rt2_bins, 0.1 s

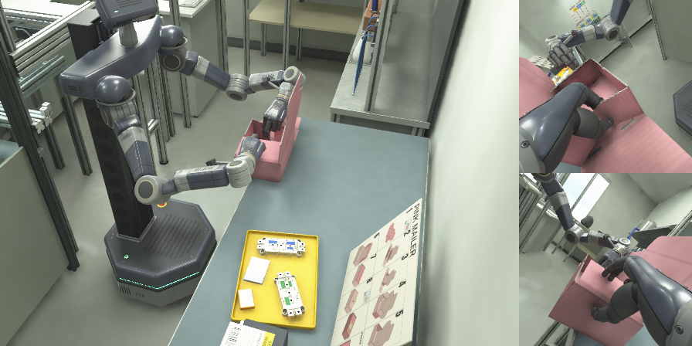R 515 -132 942, -4 61 -79, -7 79 62, 61, tips 15 9 125, 24 86 125, 7 85 125, -10 40 66, -21 39 59. L 512 75 888, -13 -21 -97, 18 96 -23, 0, tips 17 -41 123, 25 -51 126, 6 -53 126, -10 -42 55, -21 -43 51. Base. Camera 930 -1376 1954, -23 73 -64, 95 30 0

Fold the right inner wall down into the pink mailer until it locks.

0 128 128 128 126 128 128 94 128 128 128 128 128 128 128 128 128 128 128 128 128 128 128 128 128 128 128 128 128 255 128 128 128 128 128 128 128 128 128 128 128 128 128 128 128 128 128 128
